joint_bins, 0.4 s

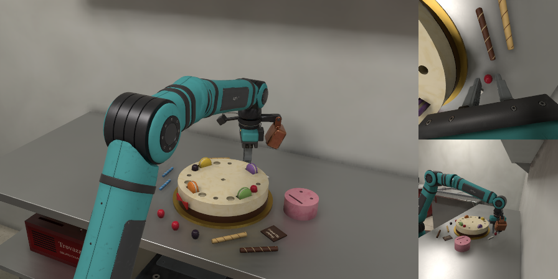R joints 4 26 79 0 75 63, 901 -55 829, 0 0 -100, 92 40 0, 32. Camera -293 -430 1489, 83 35 -43, 39 -92 1

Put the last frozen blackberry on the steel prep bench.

122 110 130 127 144 99 74
